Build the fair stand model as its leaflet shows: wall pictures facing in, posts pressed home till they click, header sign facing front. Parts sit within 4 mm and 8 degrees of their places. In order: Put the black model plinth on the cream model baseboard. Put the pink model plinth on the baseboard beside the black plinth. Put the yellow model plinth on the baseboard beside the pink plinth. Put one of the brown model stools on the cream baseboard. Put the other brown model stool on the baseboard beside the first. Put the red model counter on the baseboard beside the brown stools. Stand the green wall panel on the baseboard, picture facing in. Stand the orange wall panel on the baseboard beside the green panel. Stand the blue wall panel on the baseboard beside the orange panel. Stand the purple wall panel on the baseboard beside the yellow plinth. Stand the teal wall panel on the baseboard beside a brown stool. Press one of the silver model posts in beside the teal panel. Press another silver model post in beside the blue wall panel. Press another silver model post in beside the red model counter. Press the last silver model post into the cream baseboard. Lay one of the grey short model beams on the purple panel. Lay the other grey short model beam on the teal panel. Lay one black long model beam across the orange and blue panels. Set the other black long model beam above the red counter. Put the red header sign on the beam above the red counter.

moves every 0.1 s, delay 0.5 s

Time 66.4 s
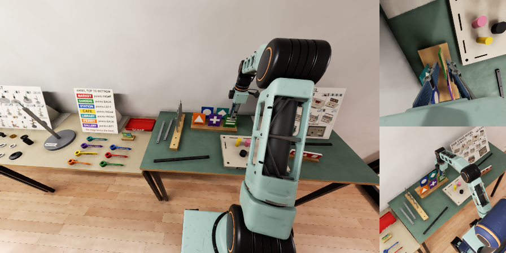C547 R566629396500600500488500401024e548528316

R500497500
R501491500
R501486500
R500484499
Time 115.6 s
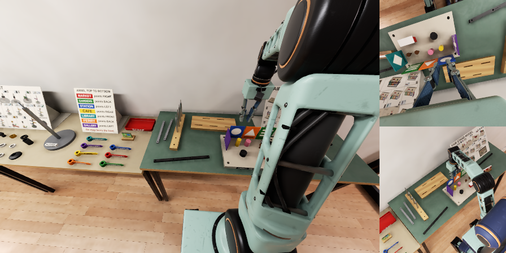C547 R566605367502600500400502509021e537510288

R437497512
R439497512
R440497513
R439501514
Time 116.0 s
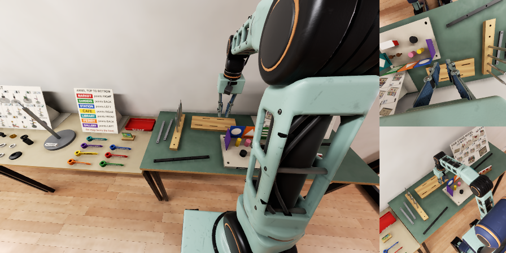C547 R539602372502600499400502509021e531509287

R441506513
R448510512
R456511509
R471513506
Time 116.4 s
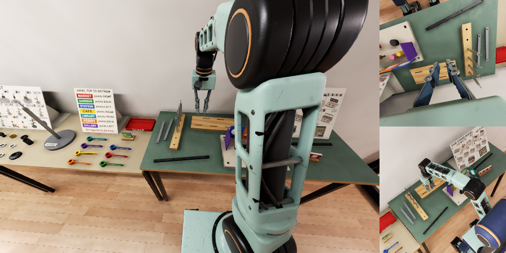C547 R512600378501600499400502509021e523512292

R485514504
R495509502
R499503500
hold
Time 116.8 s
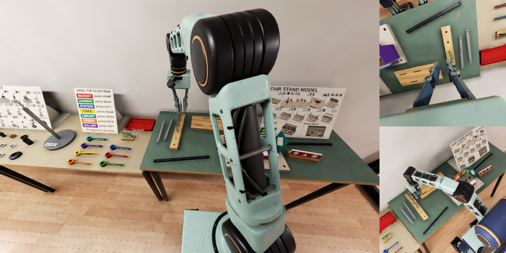C547 R488603384502600499400502509021e513518300

hold
R500510501
R500521502
R499524502
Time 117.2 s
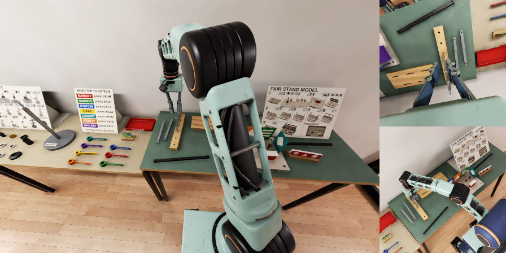C547 R482608386501600499400501509021e509521304

R500520500
R500511500
hold
R500500500
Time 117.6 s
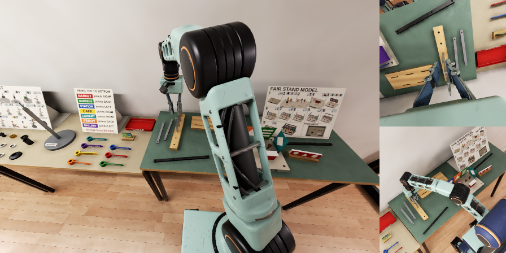C547 R482611386501600499400501509021e509521304

R500500500500500500479
hold
hold
hold
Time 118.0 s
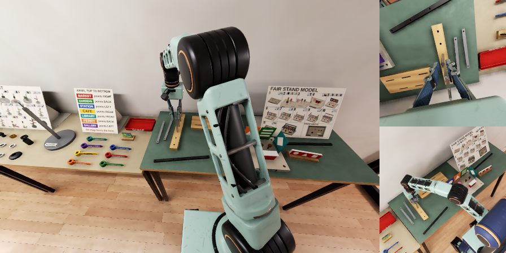C547 R482617386501600499400501509021e508523306

hold
hold
R501499500
R501493501
R500485501
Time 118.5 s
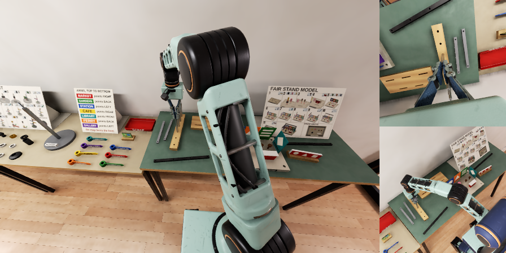C547 R482617386501600499400501509004e508523306

R500480501
R500481501
R500487501
hold
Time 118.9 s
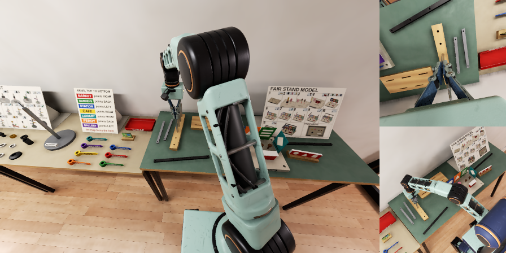C547 R482617386501600499400501509003e508523306

hold
hold
hold
hold
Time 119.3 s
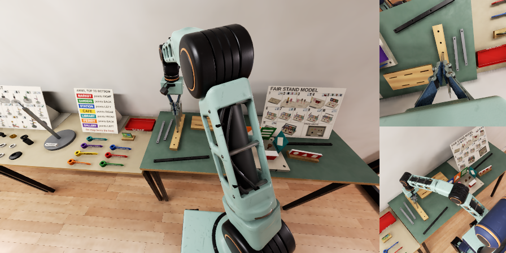C547 R482610386501600499400501509003e509522305

R500501499
hold
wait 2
R503492500
R508484499
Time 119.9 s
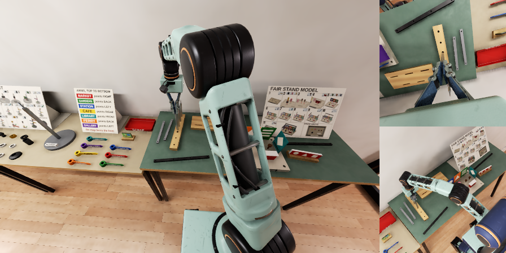C547 R482609387501600499400501509003e509522305

R518476496
R529472494
R542471491
R552470490
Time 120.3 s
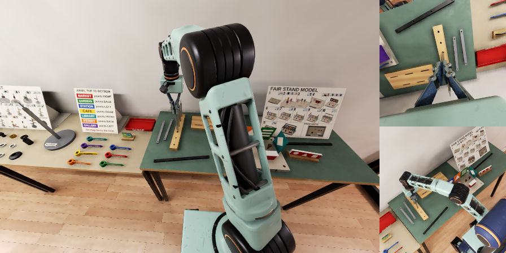C547 R482609386501600499400501509003e509522305

R557470489
R558473490
R559480488
R558488486
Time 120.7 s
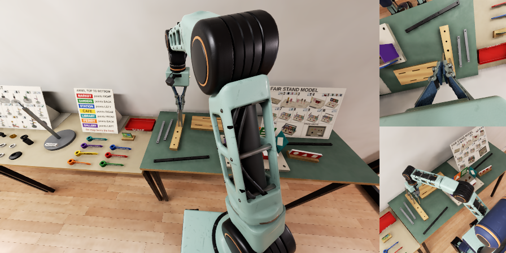C547 R494597384501600500400501509003e516516299

R560493485
R561495485
R561496485
R560495486
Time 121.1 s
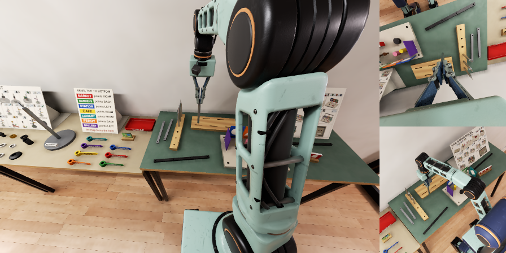C547 R516586379500600500400500509003e523512292

R561495487
R563495488
R563495488e509502506
R563494488
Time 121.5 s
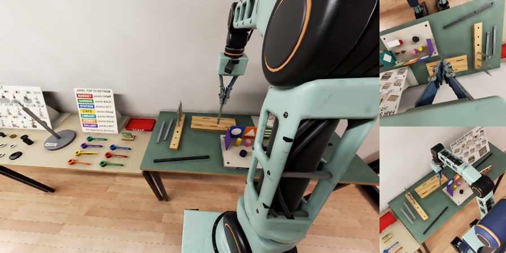C547 R542583372500600500400500509003e531509285

R563489489
R563483492
R559477499500501500500
R553475505500503499500
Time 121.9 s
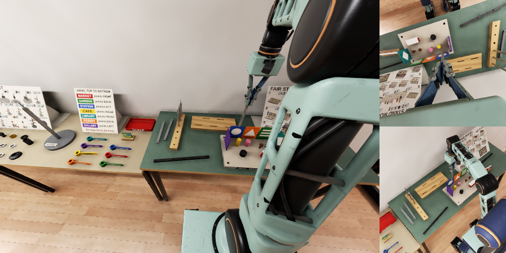C547 R569581366500600500400500509003e537508284

R547480507500506499500
R538490508500508499500
R530504509500510500500
R524519509500511500500
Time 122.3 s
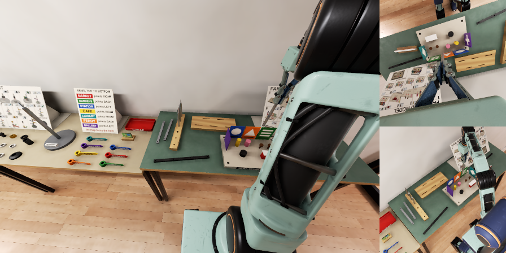C547 R596575362500600499400500509003e543510290

R518537508500514499500
R513551506501517499500
R507558504501518499500
R503560502500518500500
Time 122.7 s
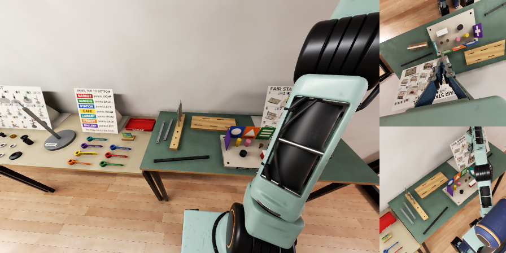C547 R615568364500600499402500518003e555518301

R501555501500515500500e494506511
R501545501500510500500
R499531501500506499500
R499519501
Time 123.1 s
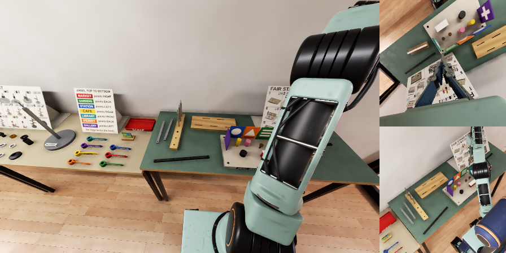C547 R623586367500600499408500540003e559523307

R499509500
hold
hold
hold
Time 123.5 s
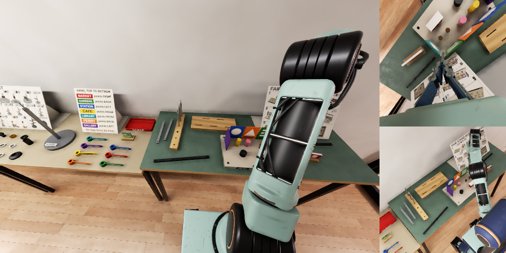C547 R623608367499600499418500557003e557526311

hold
hold
R501501503
R502502505
R502503503
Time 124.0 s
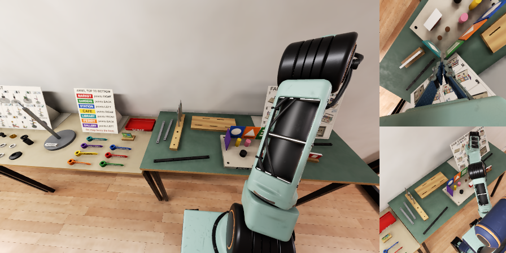C547 R623612368500600499418501558003e557526312

R500504500
R499505500
R500505500
R500503500
R500501500
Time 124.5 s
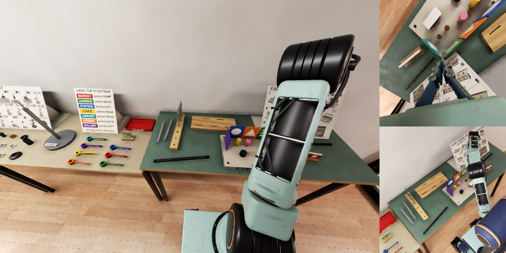C547 R623612369500600499418501558003e557527313

hold
R500500500
R500501500
R500505500
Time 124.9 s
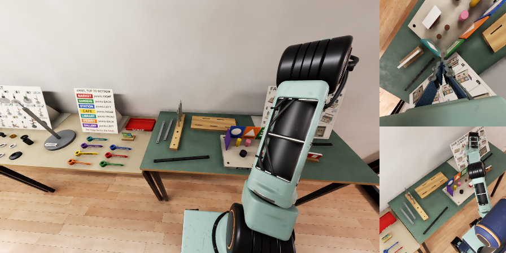C547 R623614369500600499418501558003e557528313

R499509500
R500510501
R500508501
R500507501
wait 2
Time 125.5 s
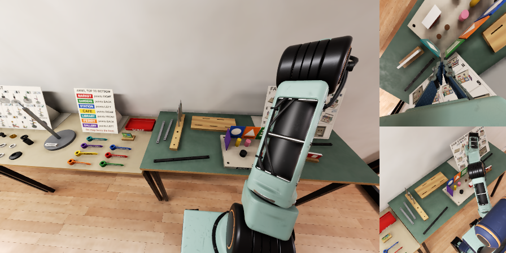C547 R623615369500600499418501558003e558528313

R500504501
R501500500
hold
hold
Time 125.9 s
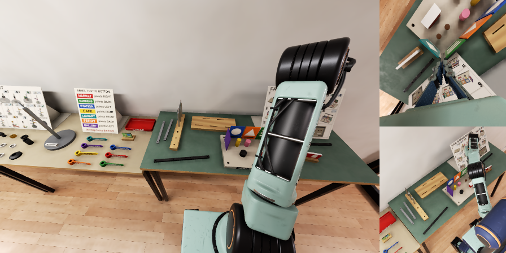C547 R624617369500600499418501558003e558528314

hold
R500501500500500500514
hold
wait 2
R500500500
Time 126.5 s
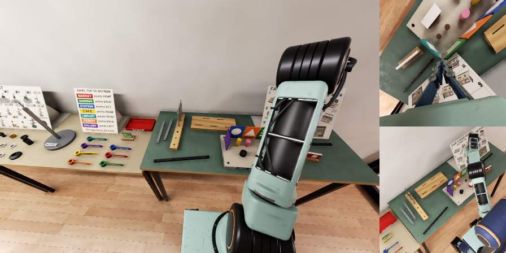C547 R624617369500600499418501558003e558528314

hold
hold
R500492500
R500482500500500500504
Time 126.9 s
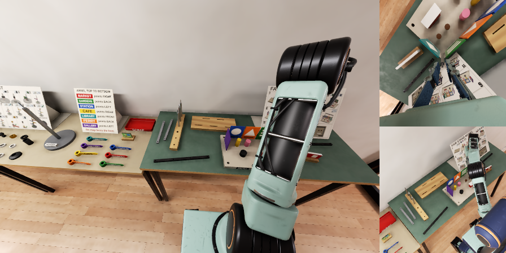C547 R624617369500600499418501558020e558528314

R498474500
R493471500
R481474502500500500497
R467479505
R453486506
R445490508
